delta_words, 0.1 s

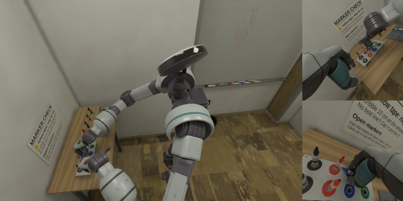R -608 1195 664, 0 100 0, -98 0 20, 26, tips 21 35 154, 34 81 155, 9 82 155. L -416 1011 439, 0 100 0, 96 0 -28, 40, tips 21 -28 153, 34 -88 154, 9 -88 154. Base. Camera 2056, -3 69 72, 100 5 0

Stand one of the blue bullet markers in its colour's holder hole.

R down 4 tipaway 0 close 1t501501500i500498500m500499500 L left 1 open 1t500500500i500501500m500501500 B500500500
